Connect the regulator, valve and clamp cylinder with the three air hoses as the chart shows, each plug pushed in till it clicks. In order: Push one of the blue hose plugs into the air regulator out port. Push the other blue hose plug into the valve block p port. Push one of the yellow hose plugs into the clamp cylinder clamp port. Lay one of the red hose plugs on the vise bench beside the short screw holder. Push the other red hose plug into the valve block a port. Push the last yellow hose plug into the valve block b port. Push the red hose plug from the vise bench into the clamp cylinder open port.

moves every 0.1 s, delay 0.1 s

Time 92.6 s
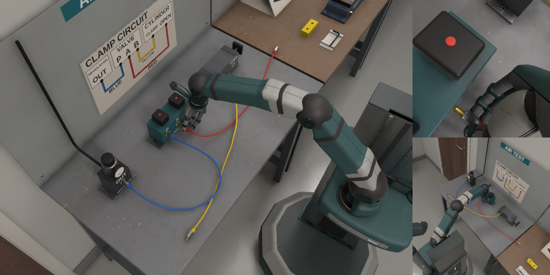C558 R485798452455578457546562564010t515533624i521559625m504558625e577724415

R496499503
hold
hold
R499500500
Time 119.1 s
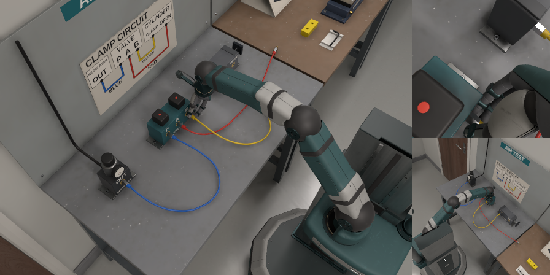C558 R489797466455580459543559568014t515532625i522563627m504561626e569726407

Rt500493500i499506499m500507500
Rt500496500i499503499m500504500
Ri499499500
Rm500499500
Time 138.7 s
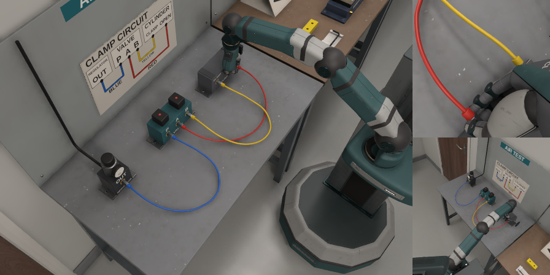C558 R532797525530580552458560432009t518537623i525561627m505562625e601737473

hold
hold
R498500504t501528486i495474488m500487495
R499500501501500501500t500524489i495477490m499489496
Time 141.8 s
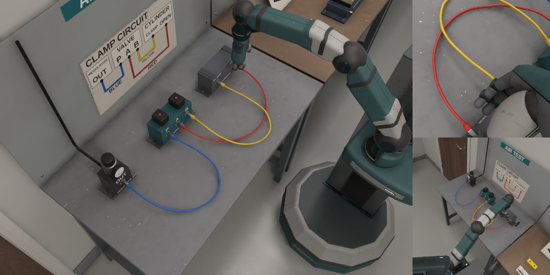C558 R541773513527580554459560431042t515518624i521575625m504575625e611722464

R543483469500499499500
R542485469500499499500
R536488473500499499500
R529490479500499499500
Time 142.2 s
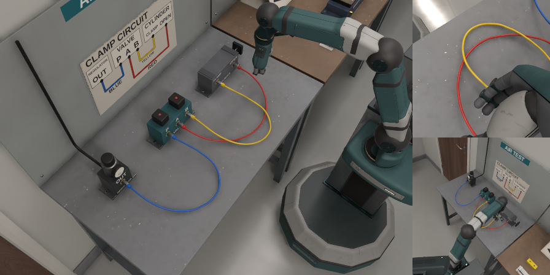C558 R558767501526580555460560431042t515518624i521575625m504575625e629708453

R520493485
R513496490
R506498495
hold
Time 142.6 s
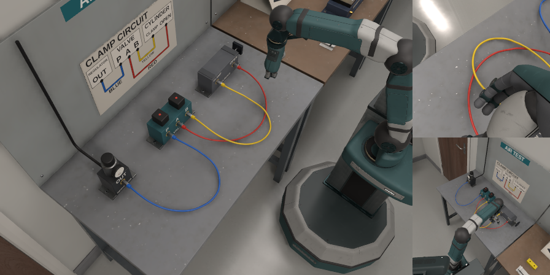C558 R566764495525580555461560430042t515518624i521575625m504575625e639704447

R500500500500500500500
hold
hold
hold
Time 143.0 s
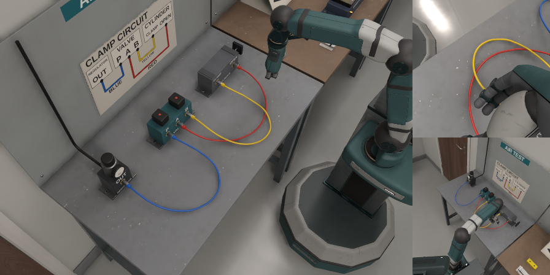C558 R566764495525580555461560430042t515518624i521575625m504575625e639703447

hold
hold
hold
hold
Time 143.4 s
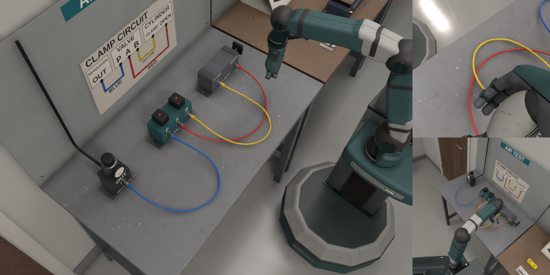C558 R566764495525580555461560430042t515518624i521575625m504575625e639703447

hold
hold
hold
hold
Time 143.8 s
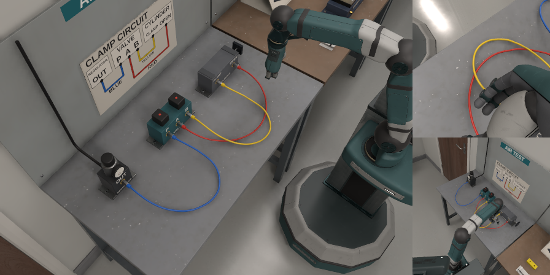C558 R566764495525580555461560430042t515518624i521575625m504575625e639703447

done
